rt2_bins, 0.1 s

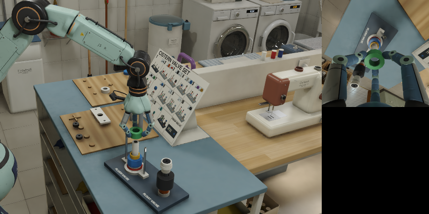R 483 -227 183, 0 0 -100, 96 27 0, 41, tips 0 -31 146, 23 13 146, -24 14 146. Base. Camera 50 -1270 902, 39 78 -48, 91 -41 6

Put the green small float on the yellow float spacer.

0 128 128 126 128 128 128 209 128 128 128 128 128 128 128 128 128 128 128 128
